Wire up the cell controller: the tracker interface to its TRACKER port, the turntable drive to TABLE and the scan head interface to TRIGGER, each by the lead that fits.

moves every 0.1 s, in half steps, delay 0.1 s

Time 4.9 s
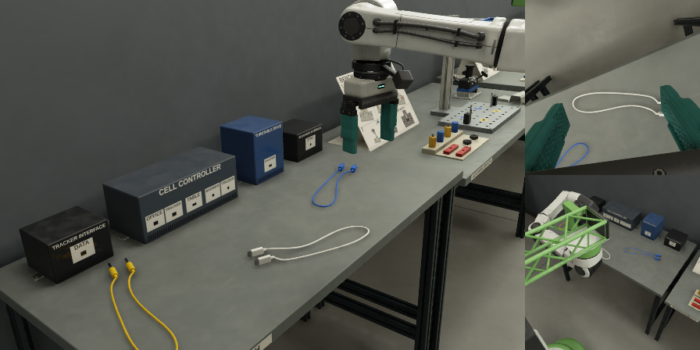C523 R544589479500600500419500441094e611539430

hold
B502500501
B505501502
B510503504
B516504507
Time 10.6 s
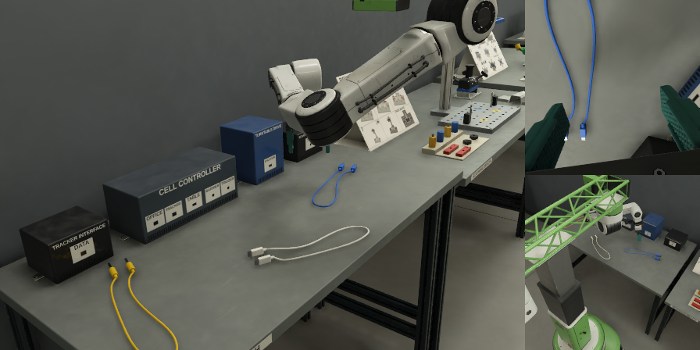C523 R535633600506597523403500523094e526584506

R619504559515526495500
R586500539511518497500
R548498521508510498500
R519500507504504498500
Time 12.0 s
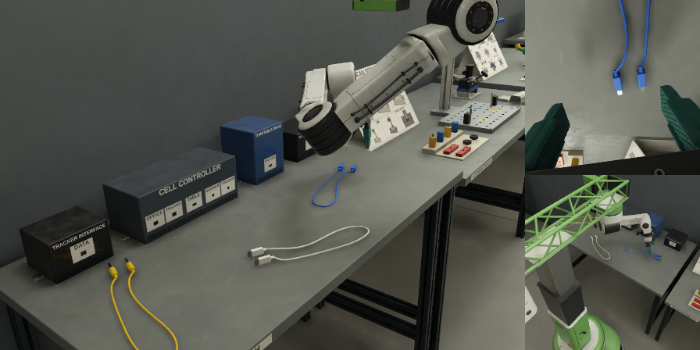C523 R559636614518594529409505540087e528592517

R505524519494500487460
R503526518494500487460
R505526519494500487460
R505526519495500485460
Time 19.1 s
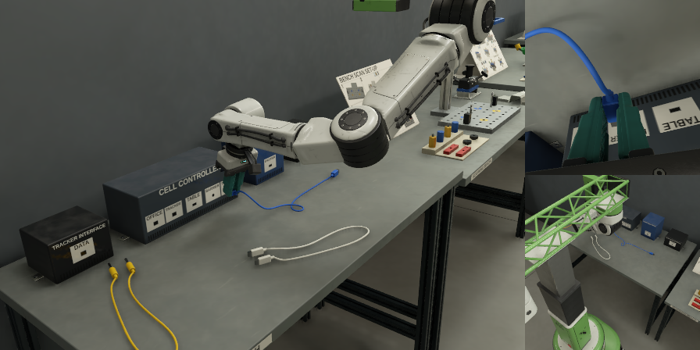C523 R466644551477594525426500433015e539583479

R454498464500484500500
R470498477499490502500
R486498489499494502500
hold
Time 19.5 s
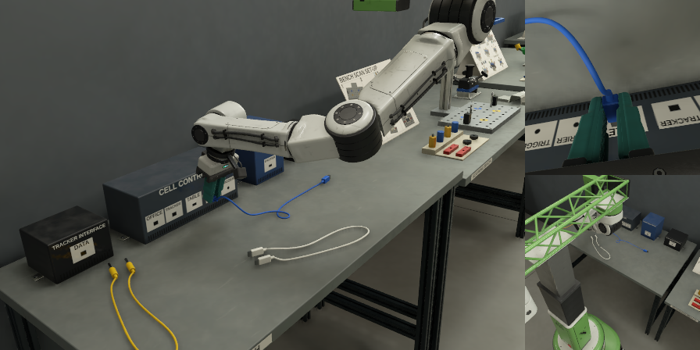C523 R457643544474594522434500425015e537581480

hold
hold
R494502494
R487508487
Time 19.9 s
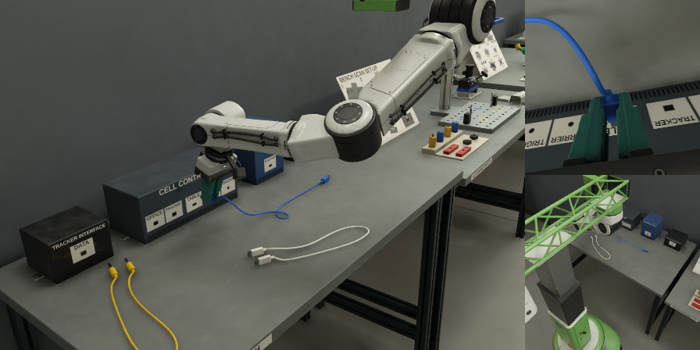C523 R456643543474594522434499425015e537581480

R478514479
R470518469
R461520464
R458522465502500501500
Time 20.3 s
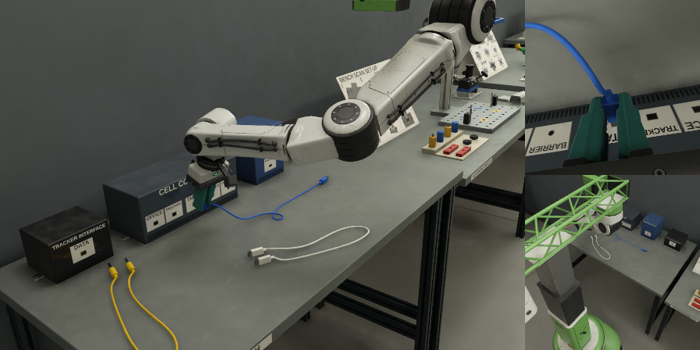C523 R450647537474594522434500425015e535582482

R460520473
R466516483
R474510496
R483504504
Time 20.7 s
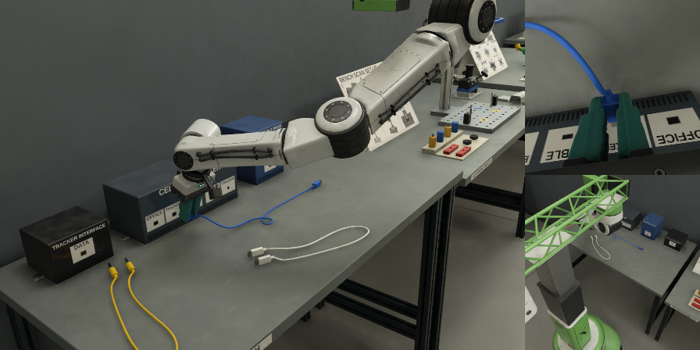C523 R442651534474594523434500425015e532581487

R490500505
R492500505
R496500502
hold
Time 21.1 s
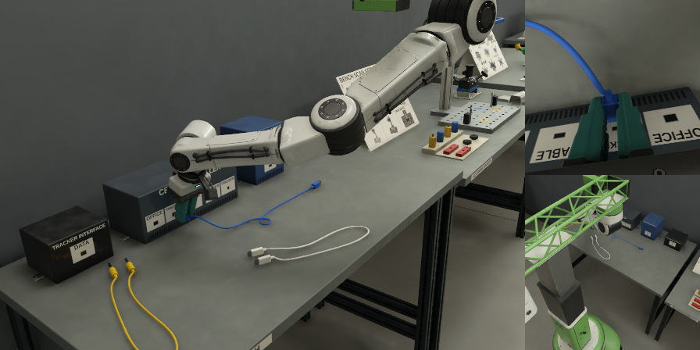C523 R441651535474594523434500425015e531581489

hold
R499500502
hold
R497500505
R493500507
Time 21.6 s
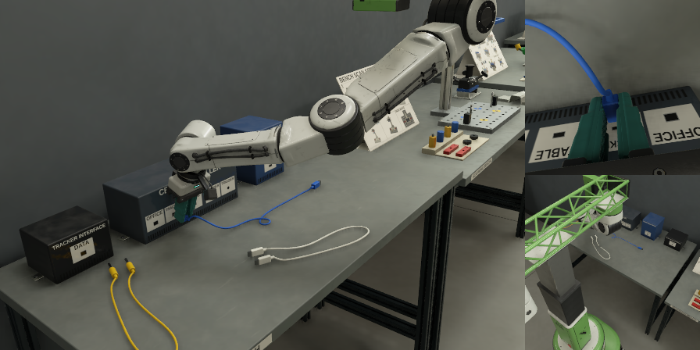C523 R440651535474594523434500425015e530581490

R489500510
R486498510
R484500514500500500500
R482500517
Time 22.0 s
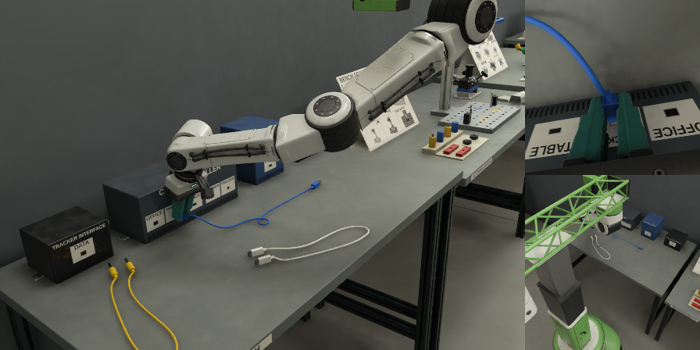C523 R438651537475594522434500425015e528580493

R483500516
R484500514
hold
hold
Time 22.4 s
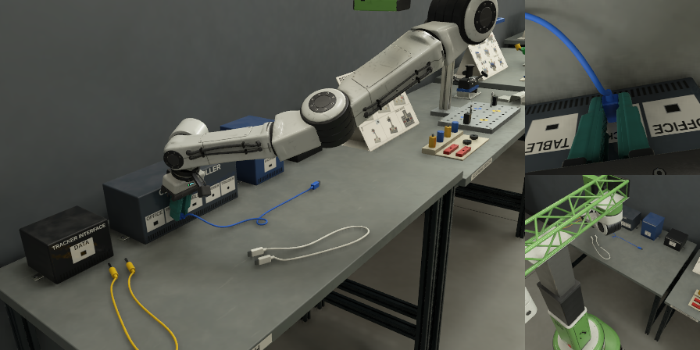C523 R437651538476595522434501425015e526579495

R488500511
R489500510
R493500507e498496499
R497500505
R498500503
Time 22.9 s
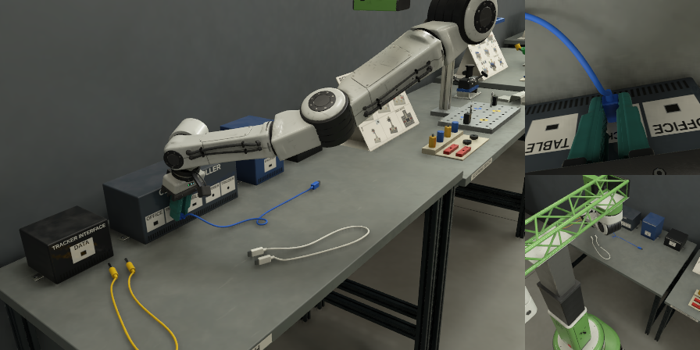C523 R437651538475594522434500425015e527578494

R502500501
R503500499
hold
hold
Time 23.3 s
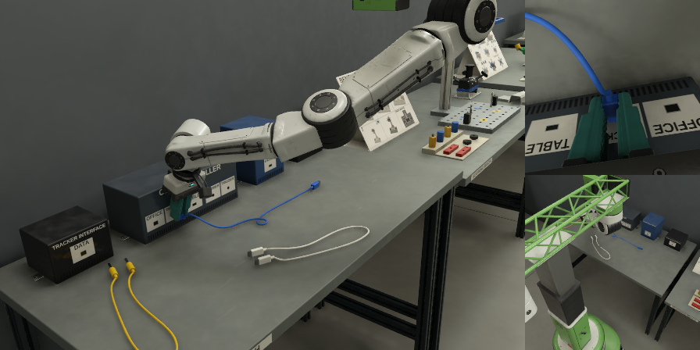C523 R437651538474594522434500425015e527579494

R503498499501500498512
hold
hold
hold
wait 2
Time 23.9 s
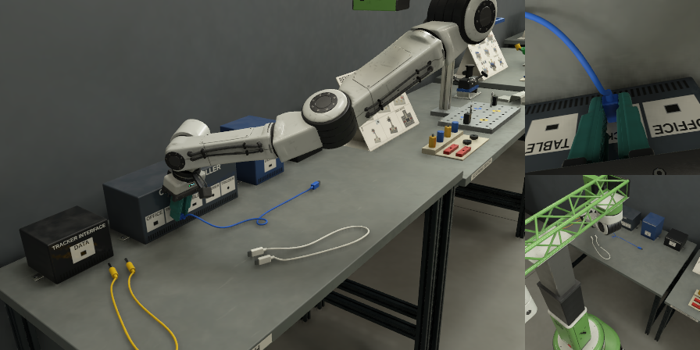C523 R437651538474594523434500424015e527579494

hold
R503500499
hold
hold
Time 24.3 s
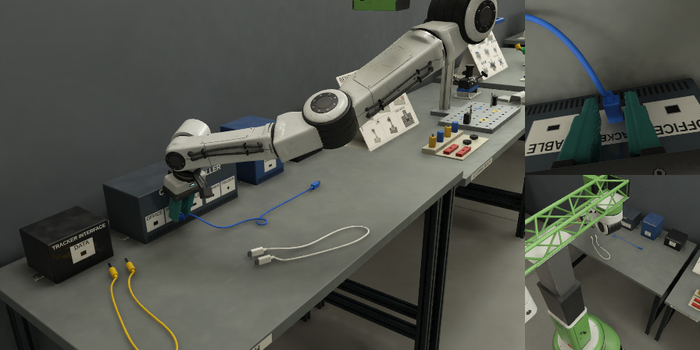C523 R438651537474594523434500425027e528579493

hold
R502492497
R506484494
R515476488
R526468481499500502528
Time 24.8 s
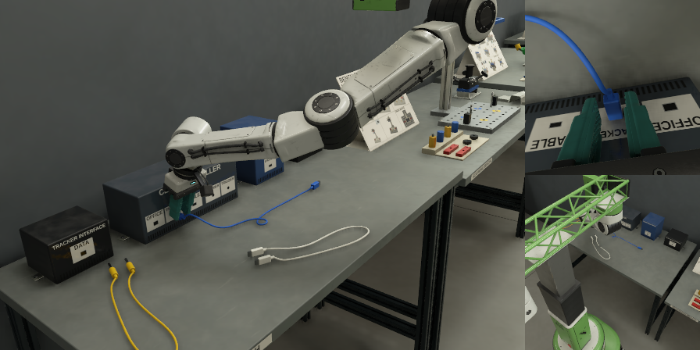C523 R439648536474594523434500425027e529579490

R538462472499502502500
R551460468498506499500
R563468482499512497500e540498443
R572478502501520498500e541502450
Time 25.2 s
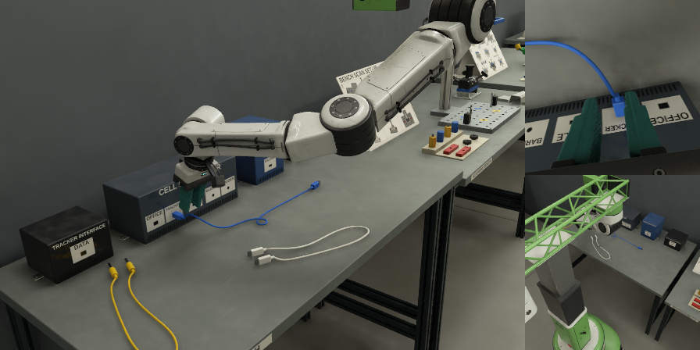C523 R450641531475594523431499427033e537579478

R576490529501532498500
R580498550501540498500
R582502565501544498500
R581504571500548500500e508508498
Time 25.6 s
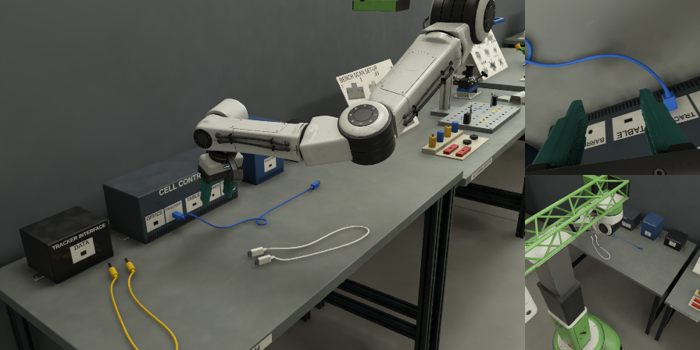C523 R467640540482594529414500448055e543582473

R581504571500548500500
R581504571501548498500
R581504571499548497500
R581504571498546499500
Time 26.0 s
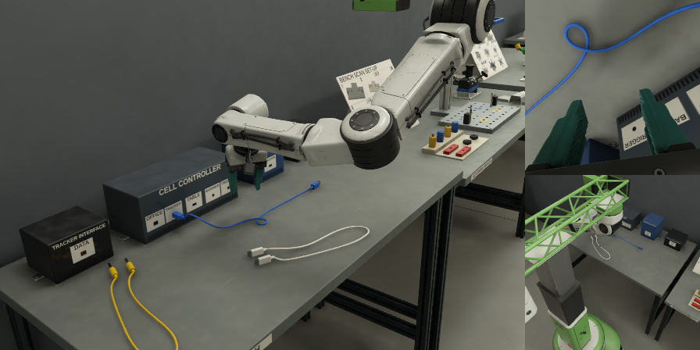C523 R484641555494594533402500482055e543583474

R582504569500546500500e488502516
R580504568501548498500e483500520
R578504567501548498500e479502527
R582504569501546498500
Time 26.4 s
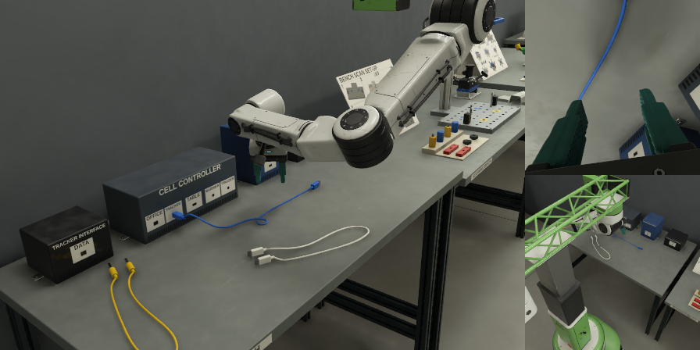C523 R501642570506594533402500517055e540584479

R583502568500546500500
R579502566500546500500
R569502559500540500500
R560502551501534498500
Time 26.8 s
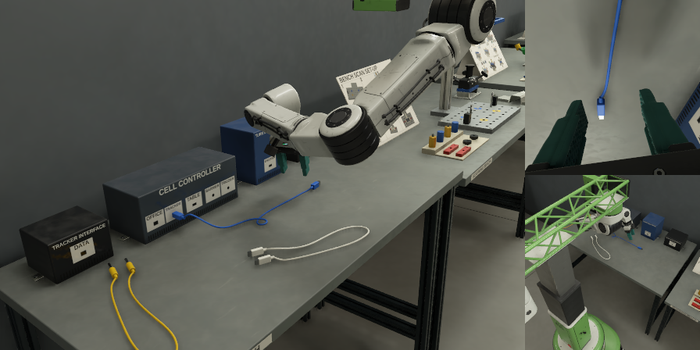C523 R518642584516594530413500548055e535585488

R543502536501526498500
R527502521500516500500
R513500510500508500500
hold
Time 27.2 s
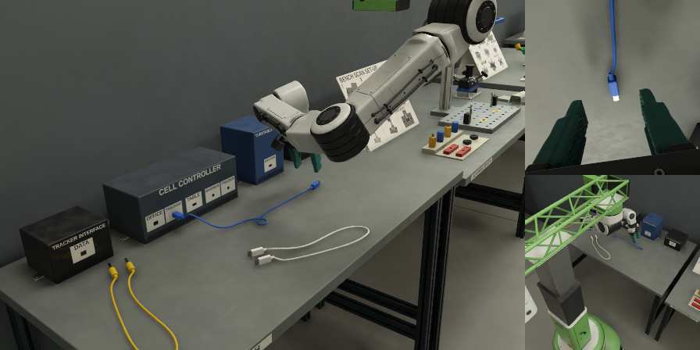C523 R525643589521594527420500560055e532586493

hold
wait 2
R502502501501500503464e500498496
R505506503503500507500e504500493
R507512507508500510500e513508487
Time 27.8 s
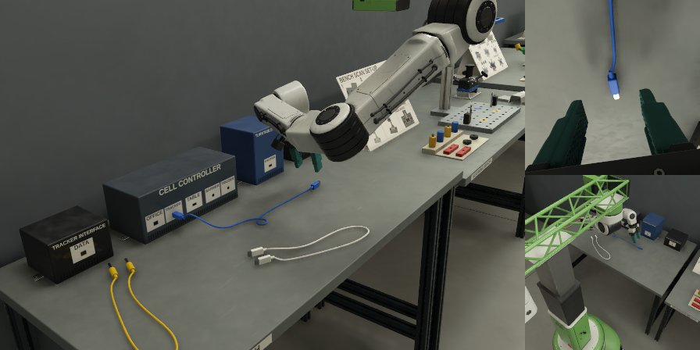C523 R525643589519594528420499560055e532586492

R511516509512500515500
R513522510514500518500
R514524511515500521500
R514524511515498521500
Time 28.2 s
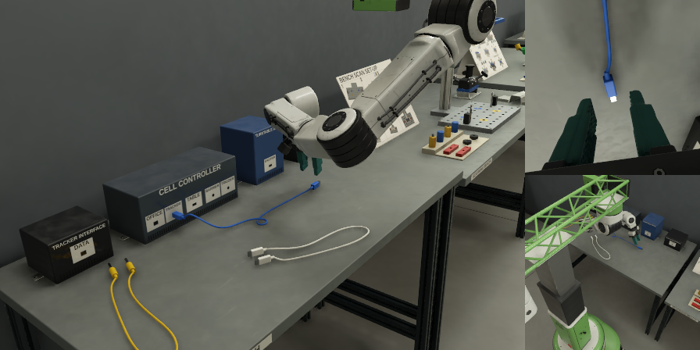C523 R528647591509593536421484559027e538590488

R516524512515498521500
R514524511514500518500
R513524510511502516500
R507524507509500512500
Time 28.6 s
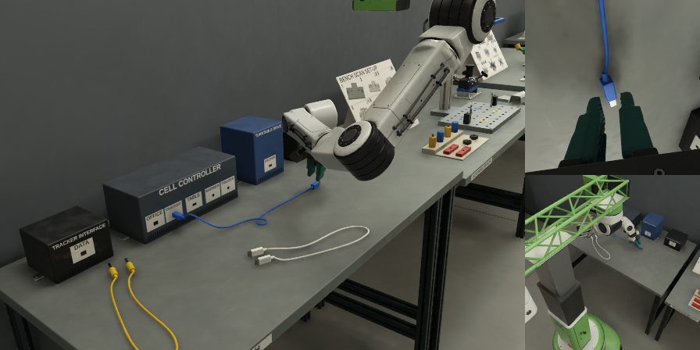C523 R531653594495589546425466556019e546595484

R505522503506500506500
R503516499
R501512498
R500512500
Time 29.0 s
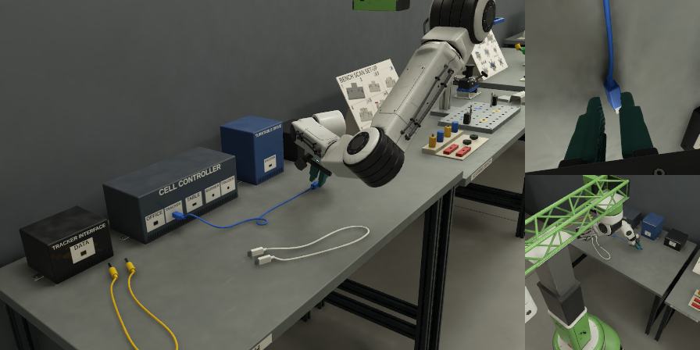C523 R532657594492587549426461555019e548597484

R500512500
R496508502
R492506505
R491508506
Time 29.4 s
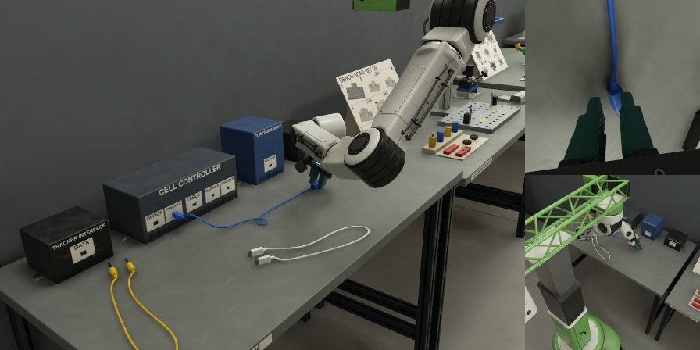C523 R531658595491586550426461555019e548597484

R491510506500500500495
R492510505
R492512505
hold
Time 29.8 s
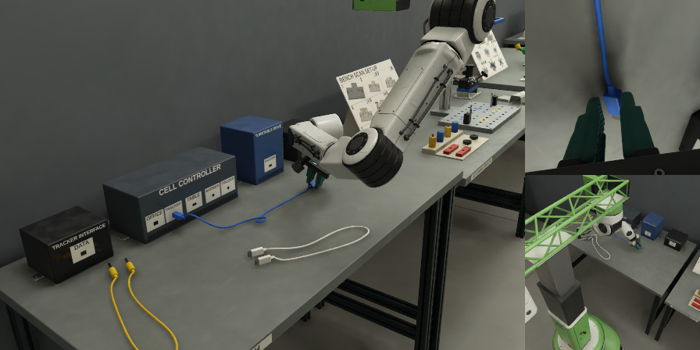C523 R529659596491586550426461555019e547598486

R498506503498500499500
R498506503490500489497
R496508502483500478500
R494510501479500473500
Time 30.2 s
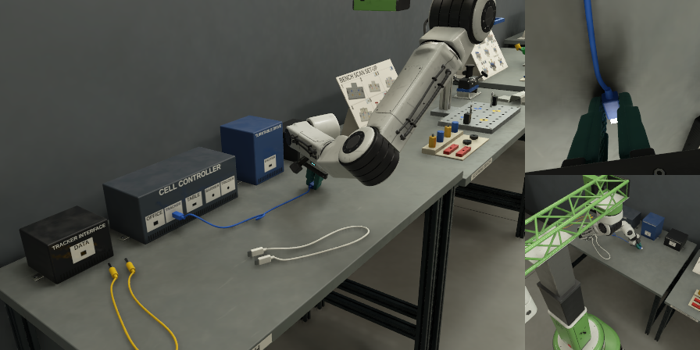C523 R529660596497589545424468557016e543596490

R496510500479498473500
R497512498479498473500
R497512498479500473500
R498508499487500483500
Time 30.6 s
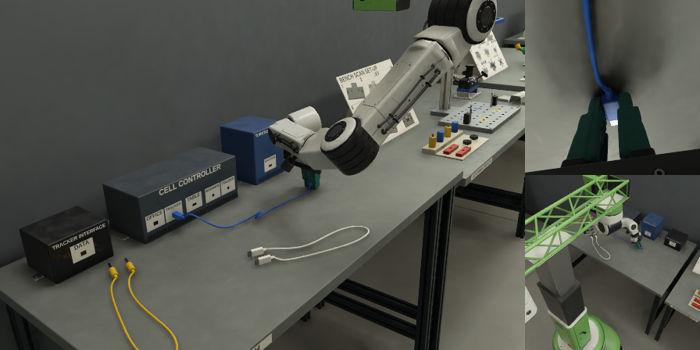C523 R528661596516594531420494560016e535594499

R498506499495500497492
R498506499499500502492
R499506497499500502492
hold
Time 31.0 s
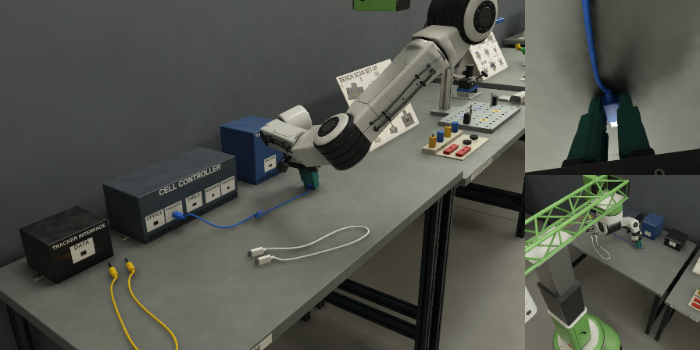C523 R528661596521594528420500560016e535594500

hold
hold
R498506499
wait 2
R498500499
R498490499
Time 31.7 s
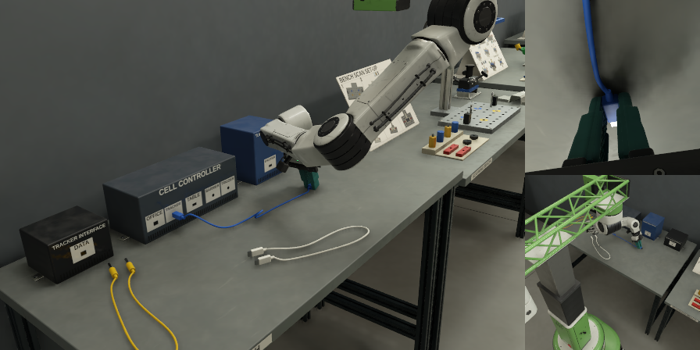C523 R528661596521594528420500560015e535594500

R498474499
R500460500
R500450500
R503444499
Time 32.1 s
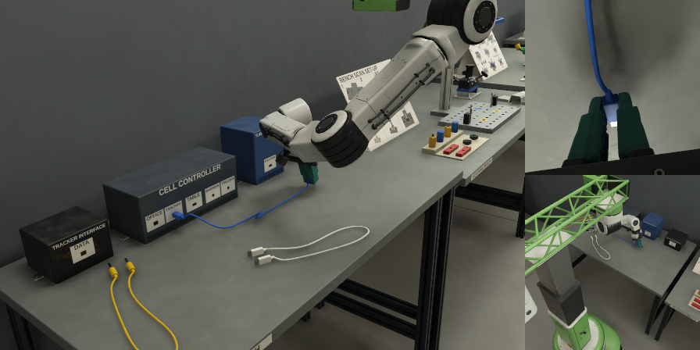C523 R528653596520594527420500560016e533591499

R502446501
R500456500
R500468500
R500478500
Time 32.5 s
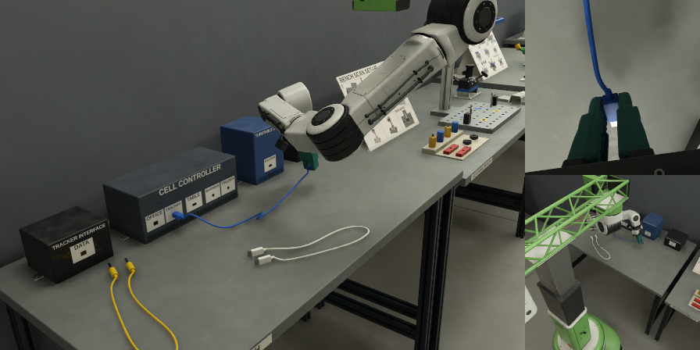C523 R528644596520594527420500560015e530587499

hold
hold
hold
B500502500
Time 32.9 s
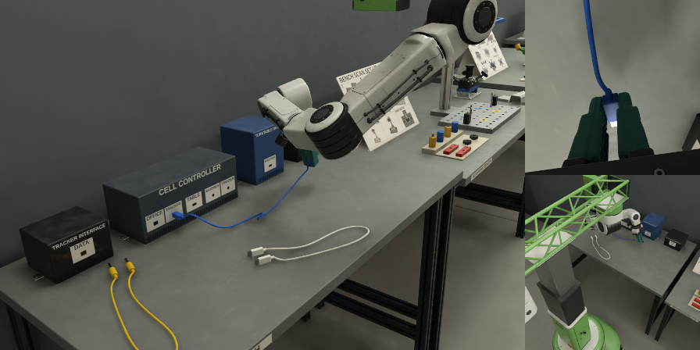C523 R528643596520594527420500560015e530587499

B500507500
B500514501
B499521501
B499528500
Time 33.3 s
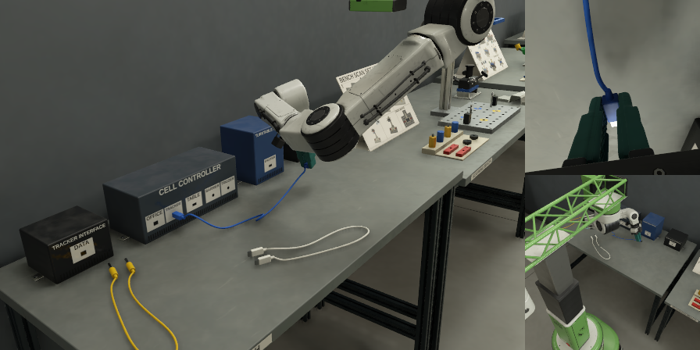C523 R524643591520594527420500560015e526587494

B499535501
B498540501
R501498498 B498544501
B498548502
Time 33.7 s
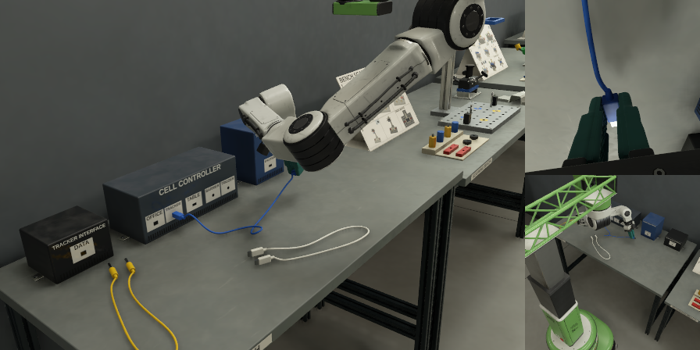C523 R512643577520594527420500559015e515587480

B498552501
B498554501
B498554502
B498553502
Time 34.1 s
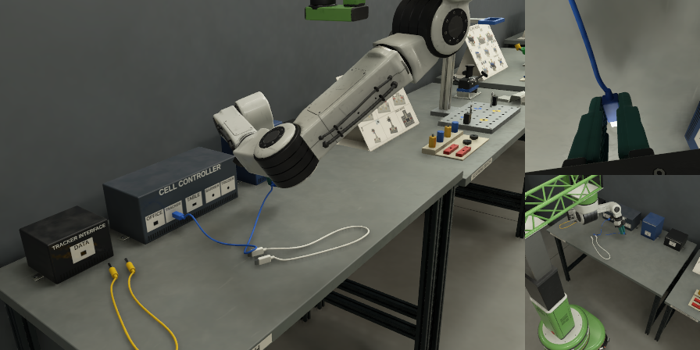C523 R497643558520594528419500559015e500587461

B498551501
B498549501
B498545501
B498540501
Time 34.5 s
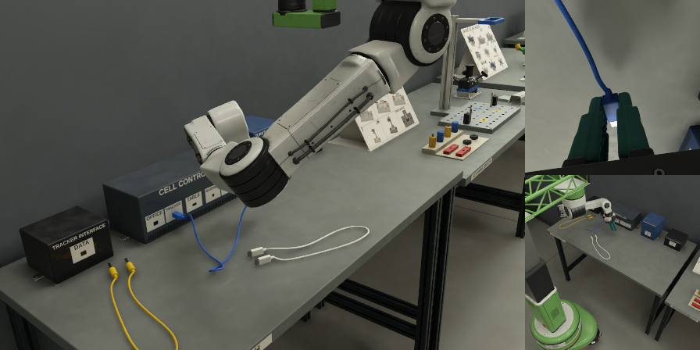C523 R483643540520594528419500559015e486587443

B498535501
B499529501
B499522501
B499514500
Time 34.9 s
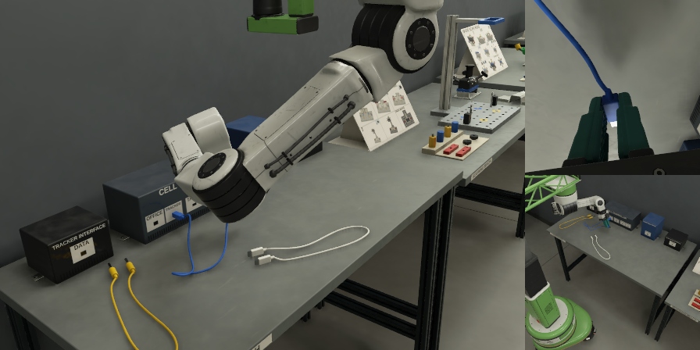C523 R474643530520594528419500559015e478587432

B500507500
hold
hold
hold
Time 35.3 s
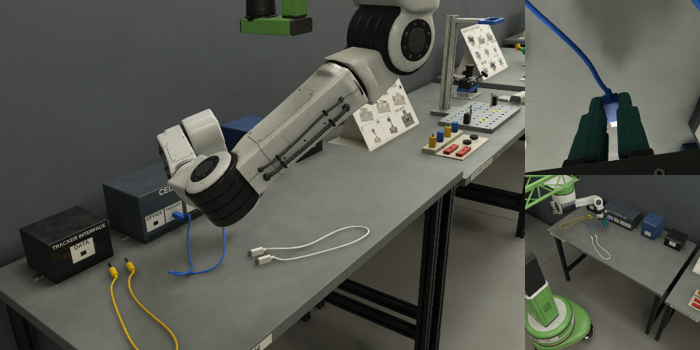C523 R473643528520594528419500559015e477587431

R491500496500494500500
R480500490500486500500
R464500482500474500500
R450500475500462500500
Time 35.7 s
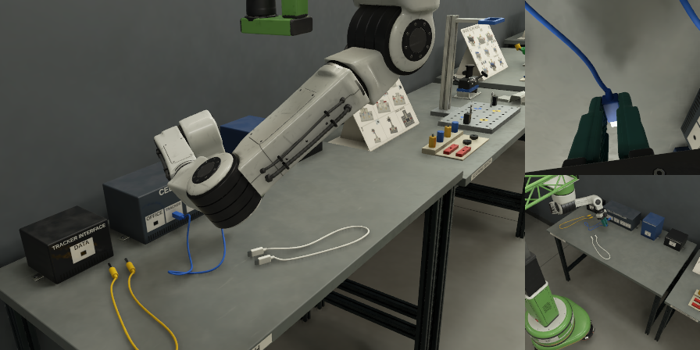C523 R469643526517594530413500550015e479587429

R435500468500452500500
R427500462500448500500
R422500462500444500500
R422500462499444502500
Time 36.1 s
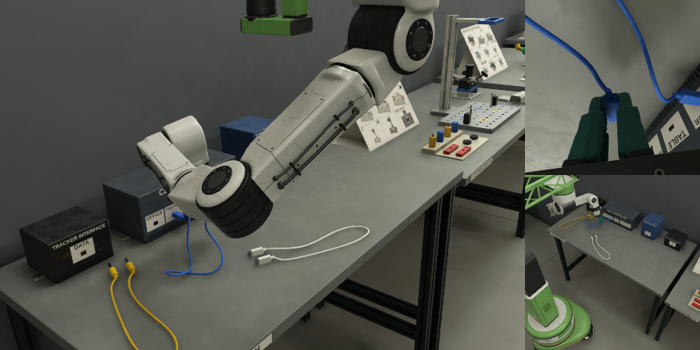C523 R454643519505594534401500514015e483589423

R423500460499444502500e511500483
R423500458500444500500e508498484
R422500459502444501500e506500490
R423502458499444502500
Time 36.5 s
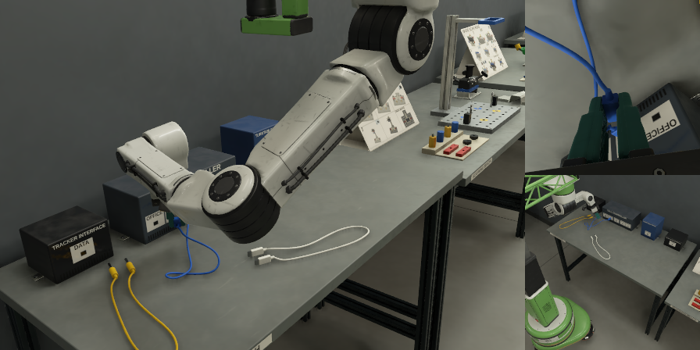C523 R437643510491594533404500472015e485589420

R423500458499444502500
R426500460500446500500
R434500462500450500500
R442500468499458502500
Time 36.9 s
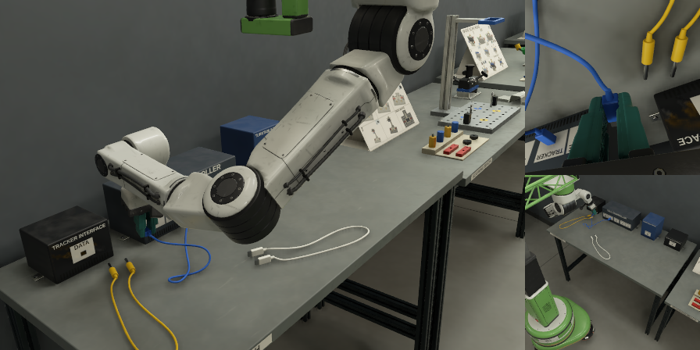C523 R421643502479594527423501436015e484589421

R459500476499470502500
R475500487500480500500
R488500492500490500500
hold
